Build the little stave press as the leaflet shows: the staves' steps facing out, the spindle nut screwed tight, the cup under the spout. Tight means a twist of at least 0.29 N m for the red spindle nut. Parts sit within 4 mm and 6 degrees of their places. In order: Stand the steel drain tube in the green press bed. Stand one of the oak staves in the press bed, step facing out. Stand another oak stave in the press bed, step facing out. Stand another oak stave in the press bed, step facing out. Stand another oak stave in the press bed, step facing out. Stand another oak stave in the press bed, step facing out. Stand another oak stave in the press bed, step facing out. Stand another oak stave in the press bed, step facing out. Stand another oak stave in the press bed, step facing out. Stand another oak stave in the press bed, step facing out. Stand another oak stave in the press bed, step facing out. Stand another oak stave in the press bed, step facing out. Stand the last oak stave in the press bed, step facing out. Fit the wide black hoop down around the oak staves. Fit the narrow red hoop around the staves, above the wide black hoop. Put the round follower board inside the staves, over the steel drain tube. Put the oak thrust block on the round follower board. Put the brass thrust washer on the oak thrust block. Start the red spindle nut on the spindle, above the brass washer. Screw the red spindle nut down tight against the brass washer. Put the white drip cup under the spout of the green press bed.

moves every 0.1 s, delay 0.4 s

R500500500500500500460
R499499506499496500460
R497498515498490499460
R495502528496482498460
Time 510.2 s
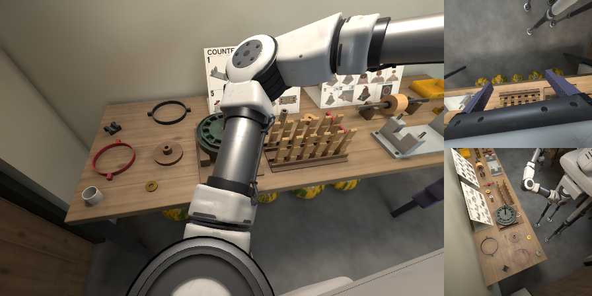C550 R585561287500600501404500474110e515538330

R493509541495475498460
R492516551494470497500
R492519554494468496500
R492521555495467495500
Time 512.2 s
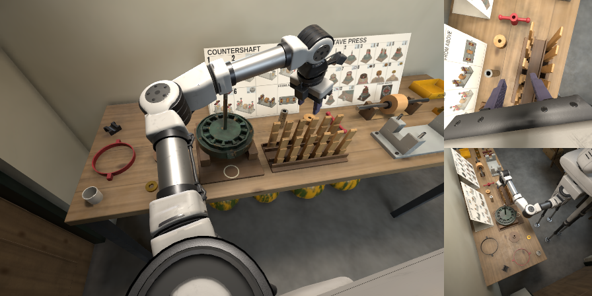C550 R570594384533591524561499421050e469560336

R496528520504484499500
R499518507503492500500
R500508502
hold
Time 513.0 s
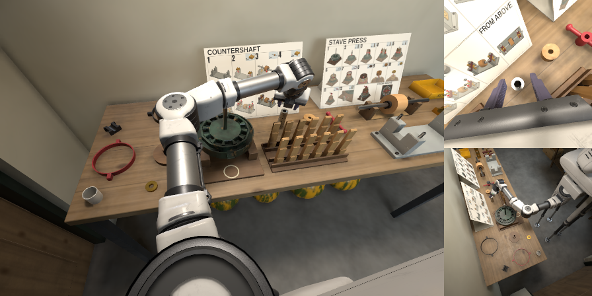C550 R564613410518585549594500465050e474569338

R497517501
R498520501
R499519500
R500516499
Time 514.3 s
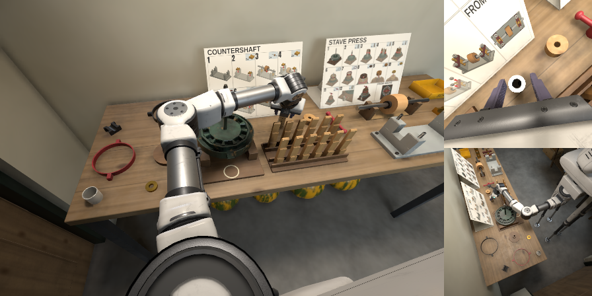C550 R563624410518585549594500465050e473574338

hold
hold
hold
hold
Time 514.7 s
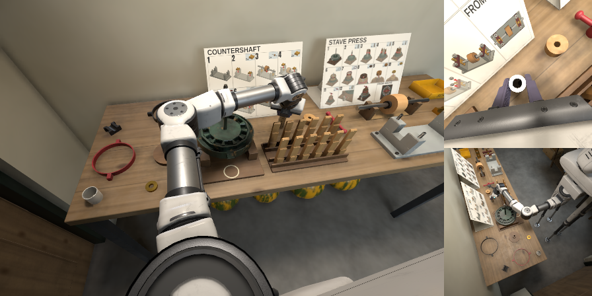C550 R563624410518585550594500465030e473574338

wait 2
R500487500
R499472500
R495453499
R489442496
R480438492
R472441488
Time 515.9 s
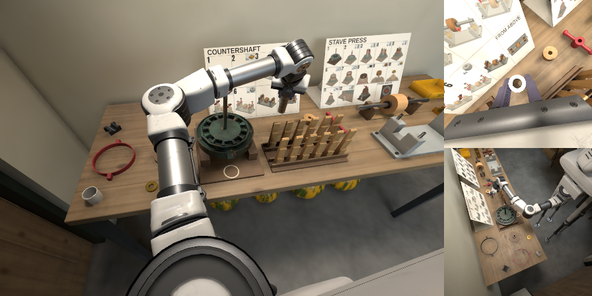C550 R557598407518585549594500465029e469562336

R450461478
R450461478e464490473
R450461478500500500500e466492472
R450461478e468493471
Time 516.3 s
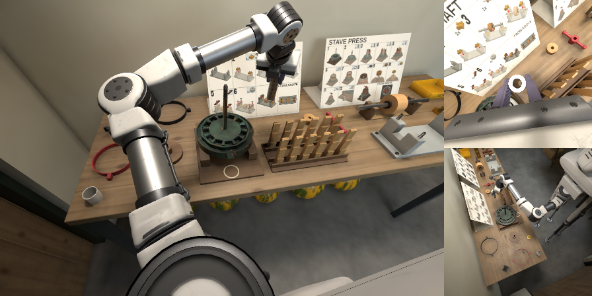C550 R543580400519585550594500465029e455553329

R450463478
R453467479
R466483485
R480499491
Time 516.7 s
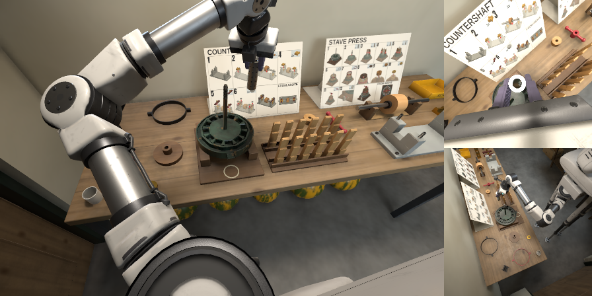C550 R520562389518585549594500465029e440548317

R492506497
hold
hold
hold
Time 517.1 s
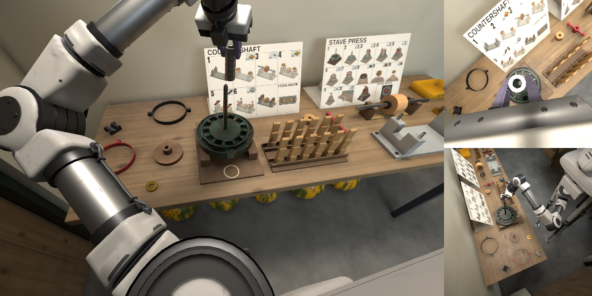C550 R505552382518585549594500465029e430545307

R497503498
R496506496
R497509497
R499511499
R500514500
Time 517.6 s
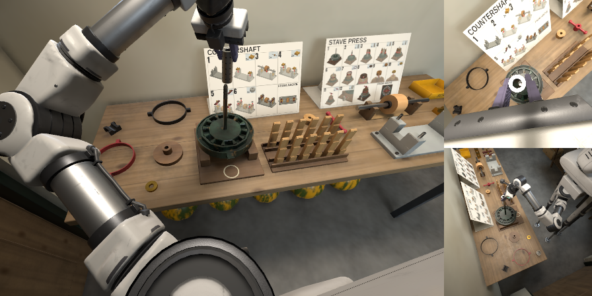C550 R503553381518585549594500465029e428547305

R500518499
R500528499
R500539499
R500547500
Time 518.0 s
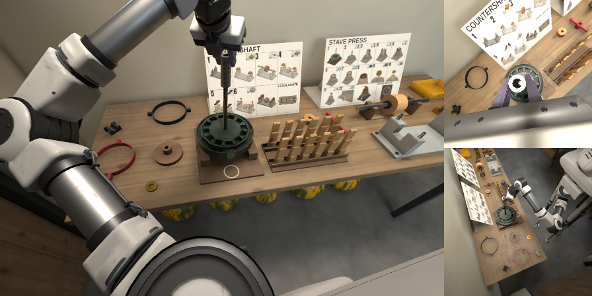C550 R502557380518585549594500465029e427549304

R500550500e492531498
R500550499e492532497
R501549499e493529496
R501541499e494521495
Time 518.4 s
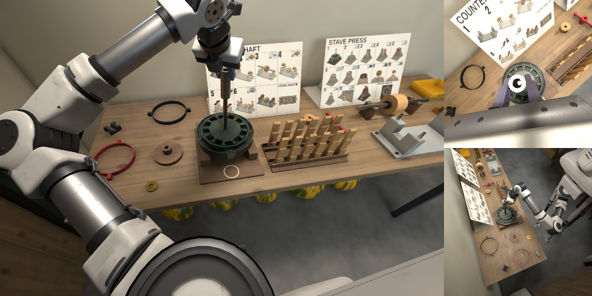C550 R502568380518585549594500465029e424555303

R501533499
R500522499
R500514499
R501507499
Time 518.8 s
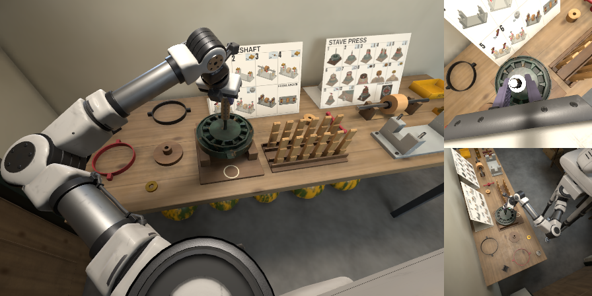C550 R501587380518585549594500465029e421567302

hold
hold
R500500500500500500500
hold
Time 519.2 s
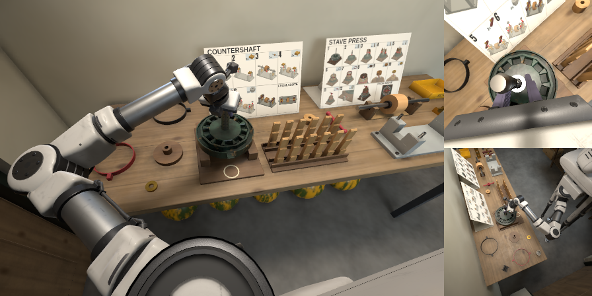C550 R501599380518585549594501466029e420572300

hold
hold
hold
hold
hold
hold
R500500500500500500515
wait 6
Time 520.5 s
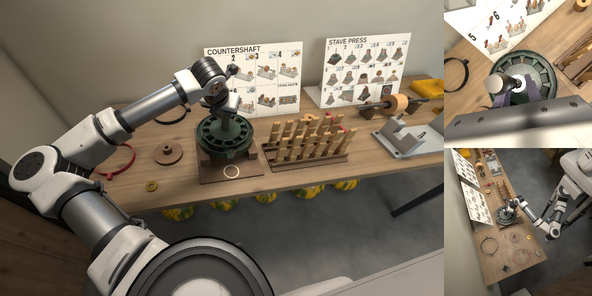C550 R501600380517585549594501466029e420572301

R499494496
R497485490500500499478
R496477481498504500500
R498474471495509502500
R503481459493516504500
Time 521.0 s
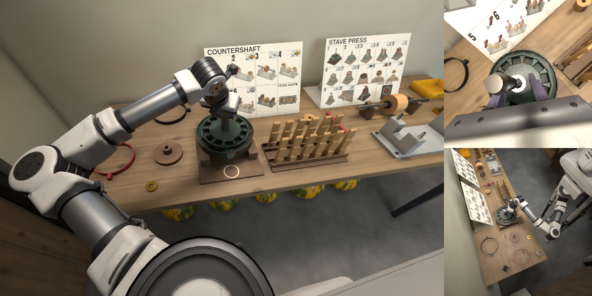C550 R501600380517585549594501466044e420572301

R507493447491521506500
R518503448489525508500
R532507458488527509500
R545509475489528511500e531488543
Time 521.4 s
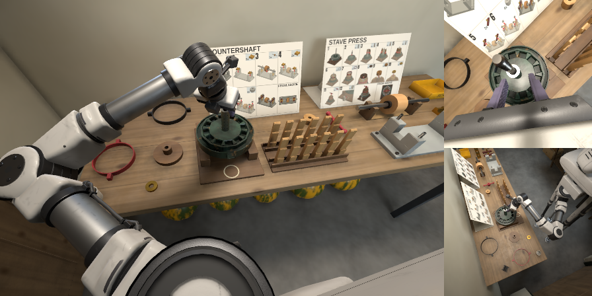C550 R501591371520587544591501458036e418568297

R553510489490528511500
R557509500492526511500
R557509506494524511500
R555510509495523511500
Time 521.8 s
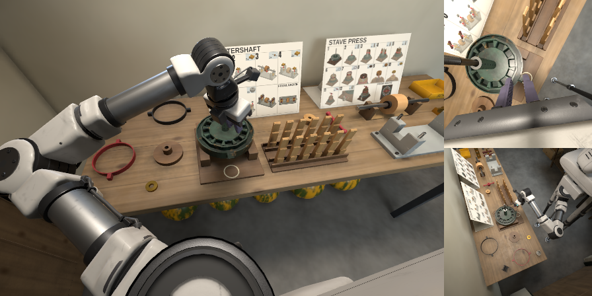C550 R510592352522595523570501429022e419565298

R552511510496522511500
R543512509498517509500
R529513506500512506500
R515510503500506503500
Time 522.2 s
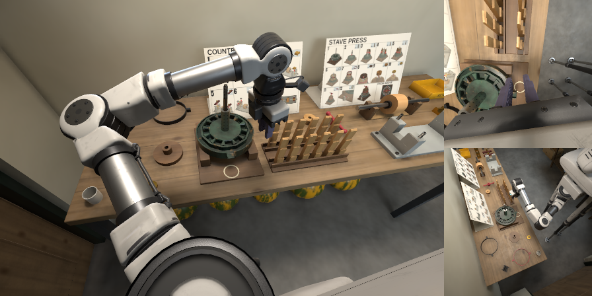C550 R533596353511599506539501408022e440558320

hold
hold
hold
R500501501
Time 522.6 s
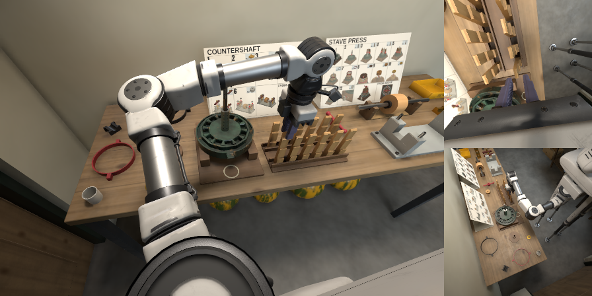C550 R549600356500600501517501402022e462556332

R500506502500501500500
R500511503
R500515502
R500515501
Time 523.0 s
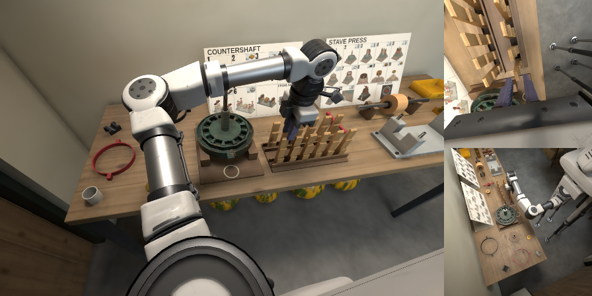C550 R549601356500600501517501401022e463556333

R500513500
R500510500
R500505500
R500502500
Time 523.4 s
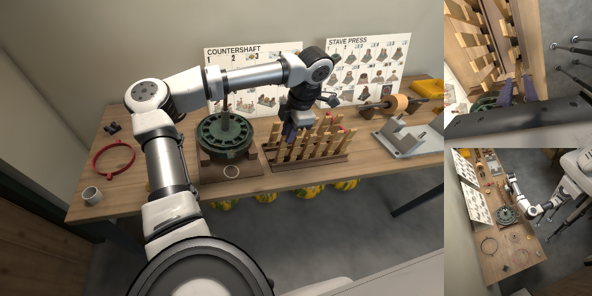C550 R550606357500600501516501401022e463558333

hold
R500500500500500500478
hold
hold
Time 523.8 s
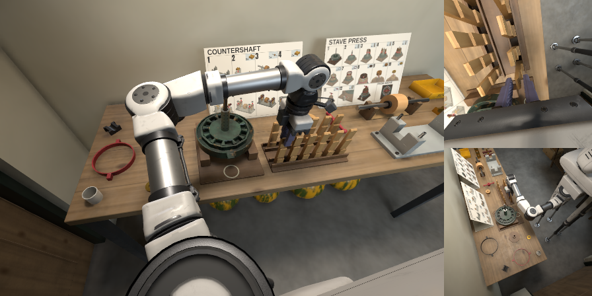C550 R549609357500600501516501401022e463560334

hold
hold
hold
hold
hold
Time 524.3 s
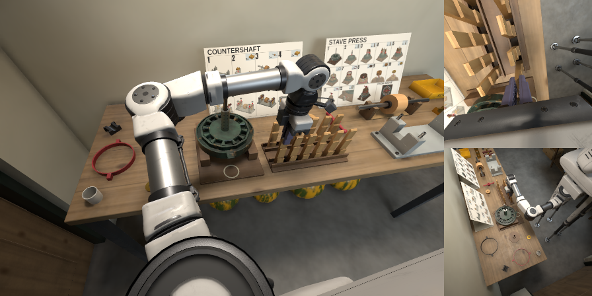C550 R549609357500600501516501401007e463560334

R500487500
R500473500500497500500e502490499
R500465501500487500500
R499467501500475500500
R496469503500467500500
R494472504500465500500
R491477507500464500500
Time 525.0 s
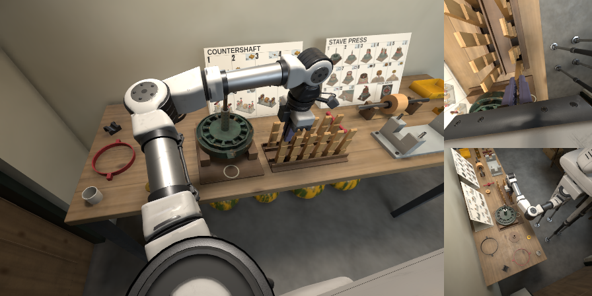C550 R549606357500600501517501401007e463558333

R488481509500464500500
R484485512500464500500
R481489514500464501500
R479493516500464501500
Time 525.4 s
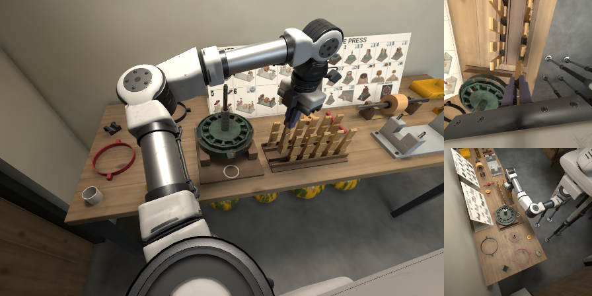C550 R548591358500600501556501417007e464549331

R477496518500465500500
R475498519500465500500
R474498519500464500500
R474498519500464500500
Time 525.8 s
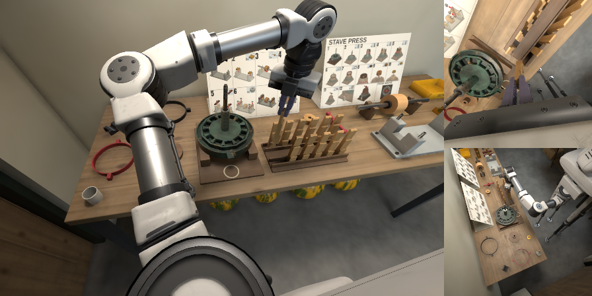C550 R542584362499600501590502456007e461542328

R475498519500464500500
R475498519500464501500e493498495
R475498519500464501500e494497495
R474499519500464500500
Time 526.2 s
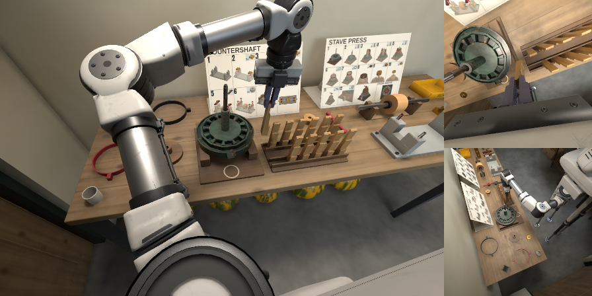C550 R532583370498600500600502507007e456539324

R474498519500464500500
R475498519500465500500e495506500
R475498519500465500500e496508502
R475499519500464500500e497504500
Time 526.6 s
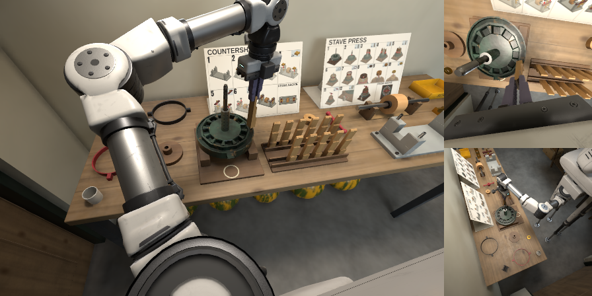C550 R521582378498600499583502556007e453537322

R475499519500464501500
R476500519500465501500
R477503518500467500500
R484509512500476500500
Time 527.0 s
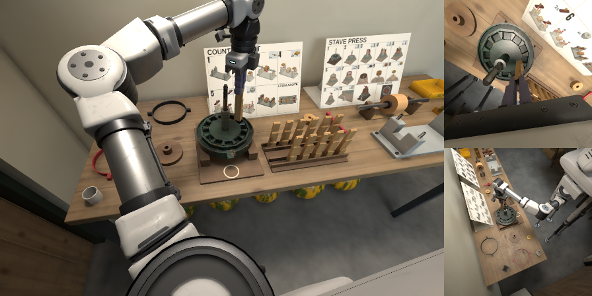C550 R511581385499600499545502589007e451538321

R491513506500486500500
R497510502
hold
hold
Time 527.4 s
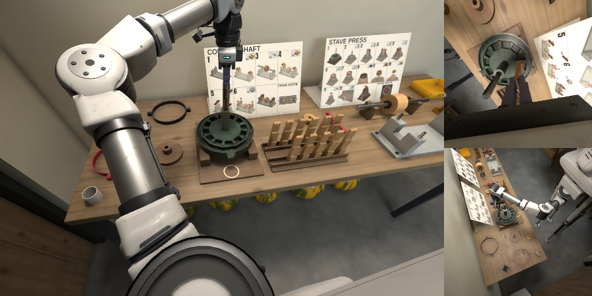C550 R501581393500600498496502600007e451537320

R500500500500500500500
R500501500
R499504500501500500500
R499508500502500500500
